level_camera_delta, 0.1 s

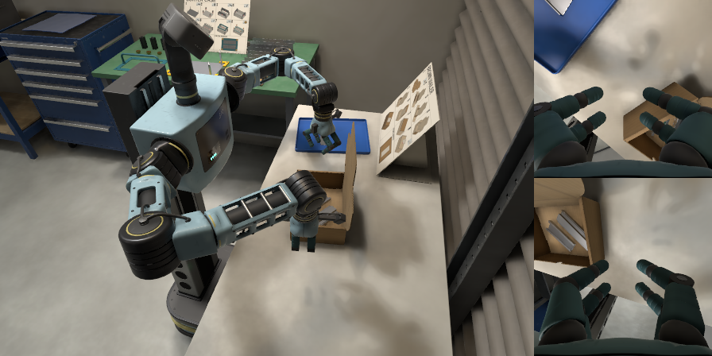R 56 709 558, 3 97 26, -13 26 -96, 36, tips 18 -26 131, 19 26 131, -19 26 131, -19 -26 131. L 153 785 1009, 0 100 -1, 64 -1 -77, 45, tips 19 30 114, 19 -30 114, -19 -30 114, -19 30 114. Base. Camera 1687, -4 67 74, 100 6 0

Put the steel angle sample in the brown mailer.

R500500500500500500499t500500500i500500500m500500500r500500500 L516502590501467500501t500500500i500499500m500499500r500500500 B500500500
